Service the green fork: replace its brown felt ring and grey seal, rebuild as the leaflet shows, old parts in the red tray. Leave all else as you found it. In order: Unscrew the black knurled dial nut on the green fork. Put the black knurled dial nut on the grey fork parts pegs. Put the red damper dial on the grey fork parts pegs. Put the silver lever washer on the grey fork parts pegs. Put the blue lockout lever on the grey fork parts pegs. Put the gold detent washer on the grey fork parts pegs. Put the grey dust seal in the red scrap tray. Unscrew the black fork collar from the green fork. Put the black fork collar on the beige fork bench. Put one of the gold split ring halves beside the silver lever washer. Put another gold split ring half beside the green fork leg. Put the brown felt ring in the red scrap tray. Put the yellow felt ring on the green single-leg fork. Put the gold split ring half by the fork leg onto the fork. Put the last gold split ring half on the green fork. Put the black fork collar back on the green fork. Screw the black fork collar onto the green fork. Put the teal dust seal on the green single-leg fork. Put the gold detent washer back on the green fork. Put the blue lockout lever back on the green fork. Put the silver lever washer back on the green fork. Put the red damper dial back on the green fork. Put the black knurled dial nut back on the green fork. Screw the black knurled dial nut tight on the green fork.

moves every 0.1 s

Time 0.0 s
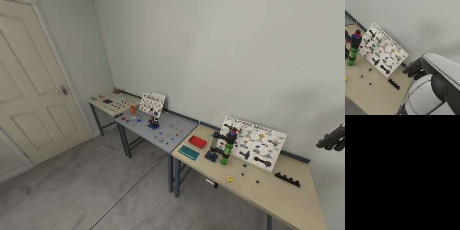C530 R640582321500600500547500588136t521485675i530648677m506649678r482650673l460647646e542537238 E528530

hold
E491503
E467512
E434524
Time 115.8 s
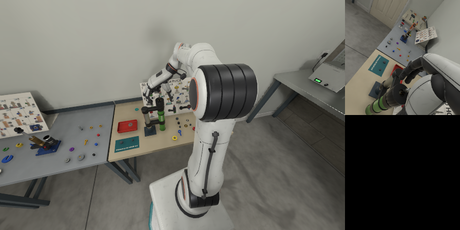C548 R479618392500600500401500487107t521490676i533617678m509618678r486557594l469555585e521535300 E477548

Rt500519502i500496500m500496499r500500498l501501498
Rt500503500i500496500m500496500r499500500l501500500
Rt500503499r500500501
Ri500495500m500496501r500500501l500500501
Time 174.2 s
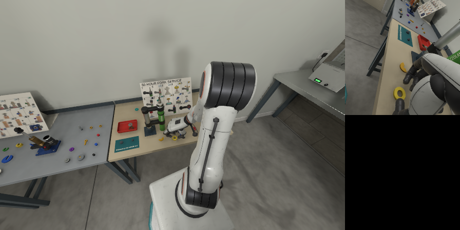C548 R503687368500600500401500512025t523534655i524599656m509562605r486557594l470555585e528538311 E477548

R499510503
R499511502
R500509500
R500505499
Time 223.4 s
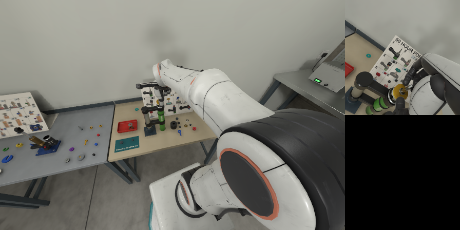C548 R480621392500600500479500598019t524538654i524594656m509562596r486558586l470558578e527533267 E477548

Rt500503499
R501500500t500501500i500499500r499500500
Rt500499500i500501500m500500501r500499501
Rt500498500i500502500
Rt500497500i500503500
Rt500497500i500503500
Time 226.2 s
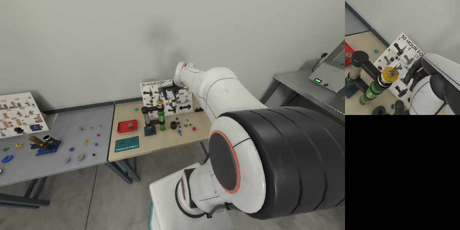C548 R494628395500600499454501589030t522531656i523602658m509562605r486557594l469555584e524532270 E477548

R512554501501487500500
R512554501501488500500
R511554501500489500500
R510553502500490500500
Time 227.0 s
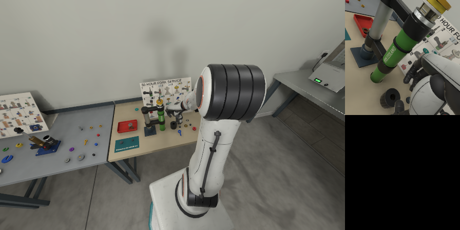C548 R501670396500600500430501572030t522531656i523602658m509562605r486557594l469555584e524535301 E477548

hold
hold
hold
hold
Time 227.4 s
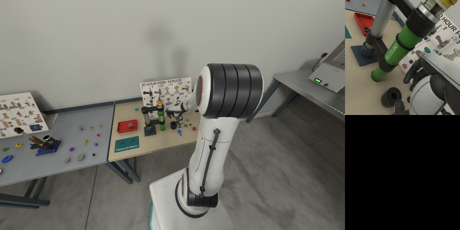C548 R501671396500600500430500572030t522531656i523602658m509562605r486557594l469555584e524535302 E477548

R499499499500499500500
R499499500
R499499500
hold
hold
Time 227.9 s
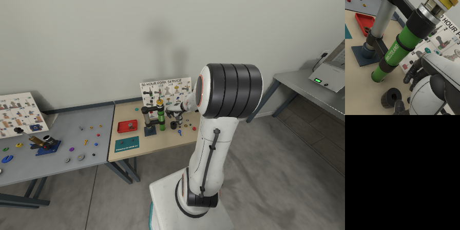C548 R501671396500600500430500571030t522531656i523602658m509562605r486557594l469555584e524535302 E477548

hold
Rt501499502i500502503m500500501
Rt501492510i500511512m499501516
Rt501476519i502528519m498518547
Rt502462516i508537514m499561565
Rt501467507i509525505m501579549
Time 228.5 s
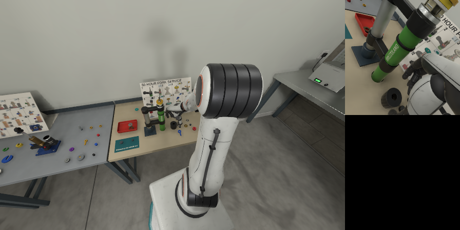C548 R501671396500600500430500571085t524505676i526635678m507585659r486557594l469555584e524535302 E477548

Rt498482500i507512499m502555518
Rt497492498i504506498m501529501
Ri502504499
hold
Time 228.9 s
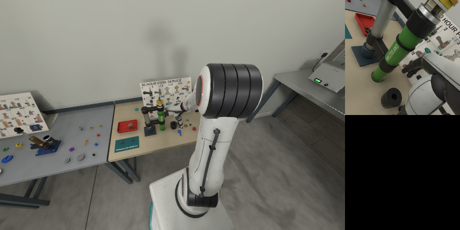C548 R501671396500600500430500571136t522485675i534649677m509648678r486557594l469555584e524535302 E477548

R500501499t499508501i500492501m500495500
R500507499t499515502i500486501m500488500
R501514499t500517501i500486500m500487500
R501518499t500513500i500488500m500487500
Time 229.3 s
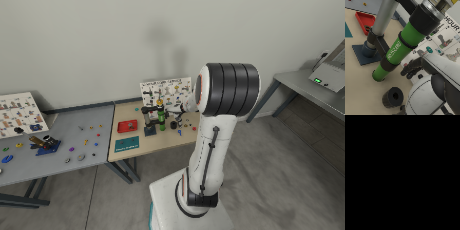C548 R501675396500600500430500571115t521499677i534634678m509637678r486557594l469555584e525536304 E477548

R501517499t500512500i500487500m500488500
R500514499t500513500i500487500m500488500
R500509500t500514500i500488500m500488500
R500504499t500511500i500489500m500488500
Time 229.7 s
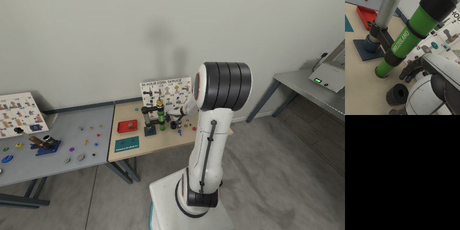C548 R501681395500600500430501571082t521516677i534618678m509621678r486557594l469555584e525538309 E477548

Rt500502500i500495500m500489500
Rt500502500i500496500m500495500
R500499500t500499500i500499500m500501500
Rt500510499i500494499m500497499r500500498l501500499
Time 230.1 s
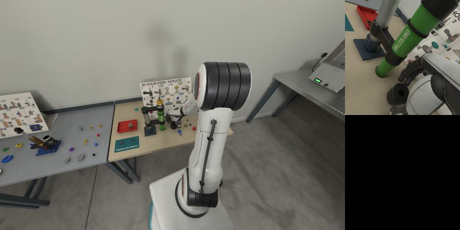C548 R501681395500600500430500571070t521521677i534611678m509612678r486557594l469555584e525538309 E477548

Rt500501500i500499500m500498500r499500500l501500501
Rt500504500i500496500m500496500r500500501
Rt500503501i500496501m500496501r500500501l500500501
Rt500504500m500496500
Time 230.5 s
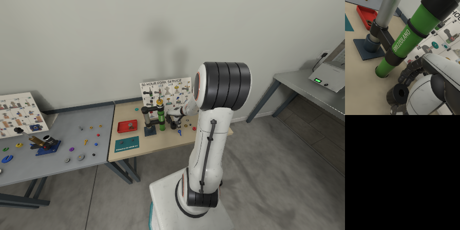C548 R501681395500600500430500571060t522526677i534606678m508608678r486557594l470555585e525538309 E477548

Rt500504500i500495500m500495500
Rt500504500i500494500m500495500
Rt500504500i500494500m501495500
Rt499500500i500495500m501495500
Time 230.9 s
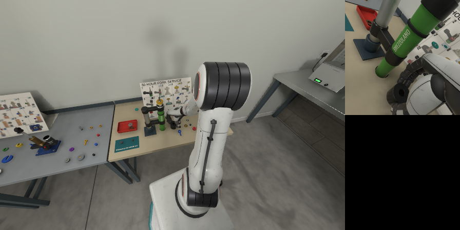C548 R501681395500600500430500571049t522530677i534600678m509601678r486557594l470555585e525538309 E477548

Rt500499500i500499500m500495500
Rm500495500
Rt500505499i500497499m500500499
Rt501513498i499493499m500498499r500501497l500501497
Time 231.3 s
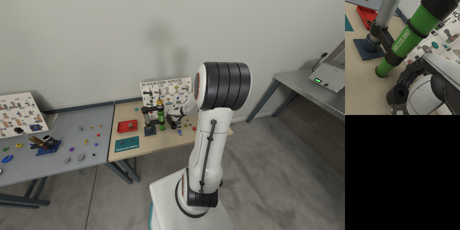C548 R501681395500600500430500571049t521529677i534598678m509598678r486557594l470555585e525538309 E477548

Rt501519497i499491498m499494498r500500496l501501496
Rt501519497i499490498m499492498r500500496l501501496
Rt501519496i499489497m500491497r500500496l501501496
Rr500500496
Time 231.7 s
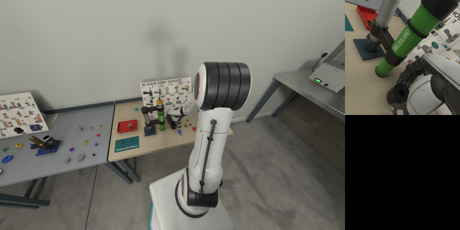C548 R501681395500600500430500571046t521531677i534597678m509598678r486557589l470557580e525538309 E477548

Rr500501496l501501497
Rt502519496r500501496l500501497
hold
Ri498490498r499501496l500501497
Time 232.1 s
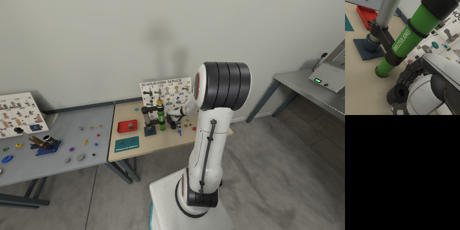C548 R501681395500600500430500571045t521531677i534597678m509598677r486558584l470558576e525538309 E477548

hold
R500494500r500501497l500501497
R500486500
R500471499r500502498
